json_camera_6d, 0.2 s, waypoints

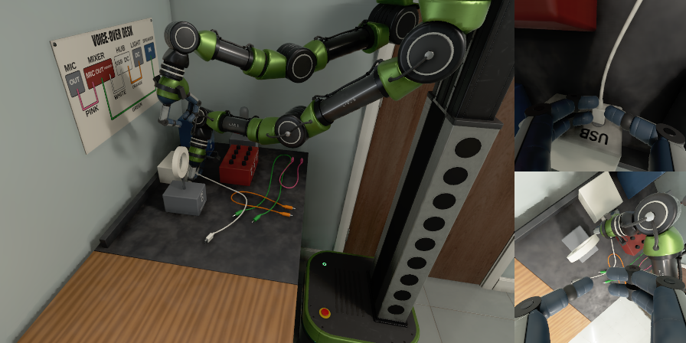R -212 -140 887, 10 68 73, 64 -60 47, 17, tips 0 -18 129, 12 16 130, -12 17 131. L -235 15 1172, -17 67 72, -21 69 -69, 9, tips 0 13 128, 12 -10 131, -12 -16 131. Base. Camera 688, 2 -84 -54
{"right": {"position": [-0.212, -0.140, 0.887], "rotation": [-0.759, -0.425, 0.493, 0.644, -0.601, 0.473], "gripper": 0.017, "thumb": [0.000, -0.018, 0.129], "index": [0.012, 0.016, 0.130], "middle": [-0.012, 0.017, 0.131]}, "left": {"position": [-0.235, 0.015, 1.172], "rotation": [0.961, 0.274, -0.024, -0.215, 0.693, -0.688], "gripper": 0.009, "thumb": [0.000, 0.013, 0.128], "index": [0.012, -0.010, 0.131], "middle": [-0.012, -0.016, 0.131]}, "base": [0.000, 0.000, 0.000]}

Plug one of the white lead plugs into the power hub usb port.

{"right": {"position": [-0.212, -0.140, 0.887], "rotation": [-0.759, -0.426, 0.492, 0.644, -0.601, 0.473], "gripper": 0.017, "thumb": [0.000, -0.018, 0.129], "index": [0.012, 0.016, 0.130], "middle": [-0.012, 0.017, 0.131]}, "left": {"position": [-0.234, 0.016, 1.171], "rotation": [0.962, 0.270, -0.025, -0.212, 0.693, -0.689], "gripper": 0.000, "thumb": [0.000, 0.014, 0.127], "index": [0.012, -0.011, 0.129], "middle": [-0.012, -0.015, 0.129]}, "base": [0.000, 0.000, 0.000]}
